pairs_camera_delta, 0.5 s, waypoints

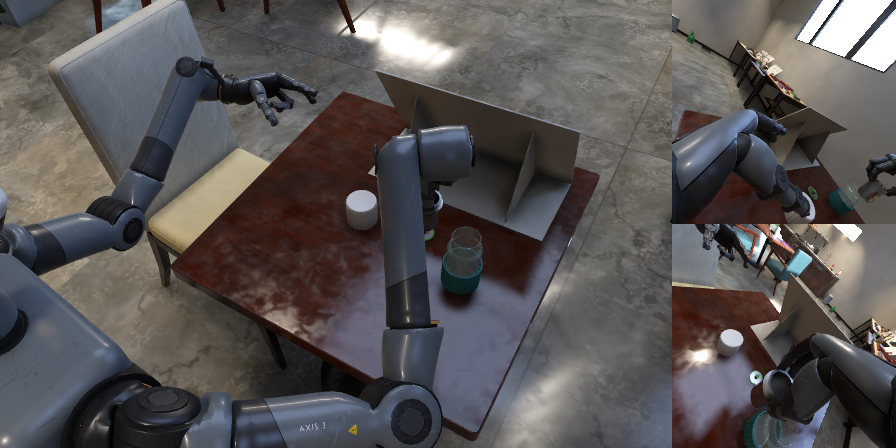R 162 -49 990, 7 66 75, 14 -75 64, 40, tips 16 17 124, 26 74 125, 6 73 125, -13 42 57. L -93 -248 1205, 71 65 -28, -70 57 -43, 94, tips 17 9 123, 29 -102 125, 6 -102 125, -13 -40 67. Camera 1692, -7 -65 -75

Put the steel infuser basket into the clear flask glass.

R: position x=+70 y=+20 z=-24 rotation rx=+0.6 ry=+2.4 rz=+2.3 grip=-15 thumb thumb_x=+1 thumb_y=+11 thumb_z=-2 index index_x=+0 index_y=-5 index_z=-1 middle middle_x=+0 middle_y=-6 middle_z=-1 ring ring_x=+0 ring_y=-1 ring_z=+1 | L: position x=+0 y=+0 z=+0 rotation rx=+0.0 ry=-0.1 rz=+0.1 grip=-1 thumb thumb_x=+0 thumb_y=+0 thumb_z=+1 index index_x=+0 index_y=+1 index_z=+0 middle middle_x=+0 middle_y=+0 middle_z=+0 ring ring_x=+0 ring_y=+0 ring_z=+0
